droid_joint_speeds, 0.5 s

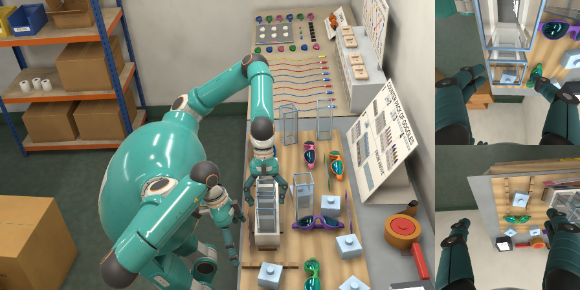R joints 130 126 -62 130 121 -105 -51, 298 -386 267, 25 0 -97, 0 100 0, 126, tips 0 -75 146, 12 74 147, -12 74 147. L joints 148 33 -92 98 -56 59 89, 370 -156 185, 1 -31 -95, 100 -1 1, 77, tips 0 48 145, 12 -46 146, -12 -46 146. Torso joints 407. Base. Camera 421 -1213 1220, -13 79 -60, 99 9 -11

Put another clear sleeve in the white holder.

[0.00, 0.00, 0.00, 0.00, 0.00, 0.00, 0.00, 0.00, 0.000, 0.000, 0.000, 0.000, 0.000, 0.000, 0.000, 0.000, 0.000, 0.04, 0.00, -0.05, -0.59, 0.16, 0.75, -0.34, 0.35, 0.000, 0.003, 0.000, 0.000, -0.003, 0.000, 0.000, -0.003, 0.000, 0.000, 0.000, 0.000, 0.000]
